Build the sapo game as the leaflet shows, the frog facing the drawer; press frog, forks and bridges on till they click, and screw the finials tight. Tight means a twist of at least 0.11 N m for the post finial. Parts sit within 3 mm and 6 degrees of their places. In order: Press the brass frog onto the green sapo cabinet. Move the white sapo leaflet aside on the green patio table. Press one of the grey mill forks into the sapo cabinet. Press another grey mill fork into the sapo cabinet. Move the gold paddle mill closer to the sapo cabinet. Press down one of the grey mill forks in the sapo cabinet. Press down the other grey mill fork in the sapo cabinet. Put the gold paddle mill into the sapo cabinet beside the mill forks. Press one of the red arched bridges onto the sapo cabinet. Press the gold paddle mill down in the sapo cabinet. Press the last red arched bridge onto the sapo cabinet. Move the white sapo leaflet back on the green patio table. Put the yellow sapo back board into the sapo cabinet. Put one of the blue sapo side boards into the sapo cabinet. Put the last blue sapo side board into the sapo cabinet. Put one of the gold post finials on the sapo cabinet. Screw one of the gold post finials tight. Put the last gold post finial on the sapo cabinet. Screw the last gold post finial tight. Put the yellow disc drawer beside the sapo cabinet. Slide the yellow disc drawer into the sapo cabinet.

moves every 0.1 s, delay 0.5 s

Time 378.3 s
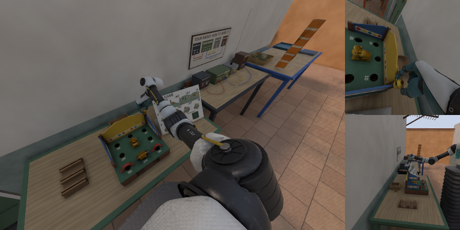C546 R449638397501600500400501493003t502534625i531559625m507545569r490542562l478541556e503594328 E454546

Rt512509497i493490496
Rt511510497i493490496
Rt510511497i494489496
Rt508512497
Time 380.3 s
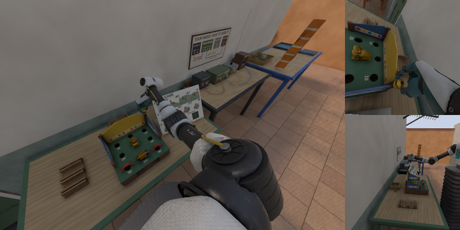C546 R449638397501600500400501493003t502534624i531559625m507545569r490542562l478541556e504594328 E454546

Rt512509497i493490496
Rt511510497i494489496
Rt510512497i496488497
Rt505500500i497500500
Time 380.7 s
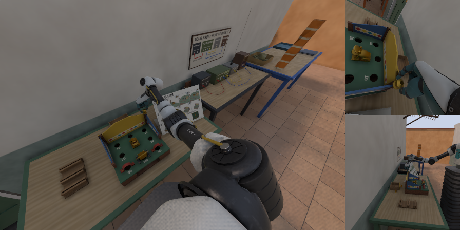C546 R449638397501600500400501493007t505531624i527562626m507545569r490542562l478541556e504594328 E454546

Rt503498500i499502500
Rt502496500i499504500
Rt499496500i502503500
Rt491499500i508501500
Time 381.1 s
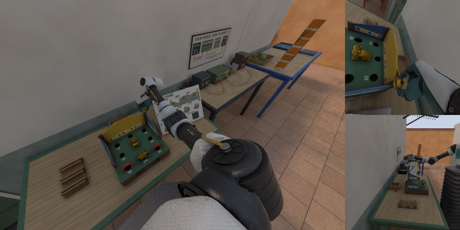C546 R449638397501600500400501493012t513528625i518564626m507545569r490542562l478541556e504594328 E454546

Rt485503500i514496500
Rt484507500i515493500
Rt490508499i509492499
Rt499510499i501491498
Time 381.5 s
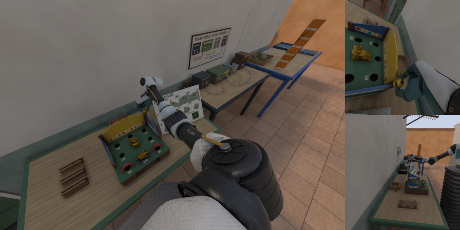C546 R449638397501600500400501493017t518525625i515568626m507545569r490542562l478541556e504594328 E454546

R500498498t507512499i495489497
Rt509511499i493488497
Rt509506500i493491498
Rt510506499
